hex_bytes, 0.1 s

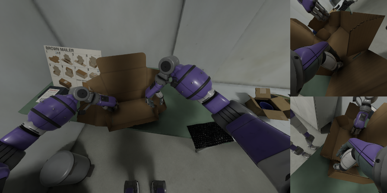R 63 437 305, 33 94 -13, -95 32 -5, 29, tips 15 25 125, 21 68 126, 4 69 125, -13 69 121. L -205 533 328, -2 99 14, -98 1 -21, 0, tips 20 -42 123, 20 -53 125, 3 -50 122, -11 -48 119. Base. Head 0 51. Camera 1371, 0 77 63, 100 0 0

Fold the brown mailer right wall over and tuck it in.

7B08448818007E57B7D218008008008008008008007F280080080D800800800800800800800FFF80080080080080080080180C7F2800800800800800800800800
